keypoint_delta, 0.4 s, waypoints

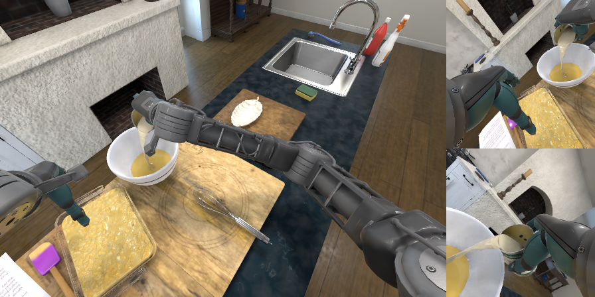R -220 424 449, -15 84 53, -72 -46 52, 66, tips 16 6 125, 21 87 125, 4 87 125, -12 83 121. L -303 380 163, 0 100 0, 66 0 -75, 96, tips 15 12 123, 21 -106 124, 4 -106 125, -13 -107 122. Base. Head -41 53. Camera 670, 0 80 61, 100 0 0

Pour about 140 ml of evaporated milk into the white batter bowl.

R494511487501481531519493509t501533495i499481499m500492499r500497500 L500500500 B500500500
